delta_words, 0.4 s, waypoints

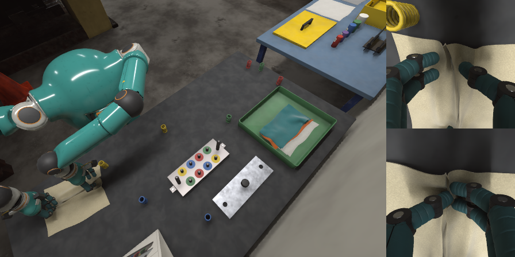R -625 762 97, -1 100 1, -61 -2 79, 0, tips 0 -5 142, 12 7 144, -12 8 145. L -472 738 198, -2 100 3, 47 3 -88, 23, tips 0 19 145, 12 -22 146, -12 -22 146. Base. Camera 777, -5 86 52, 100 5 0

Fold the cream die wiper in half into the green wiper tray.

R right 1 down 2 near 1 tipaway 0t500520488i500483492m500482491 L left 6 up 9 away 15 tipaway 0 open 1t500502500i500502500m500502500 B500500500
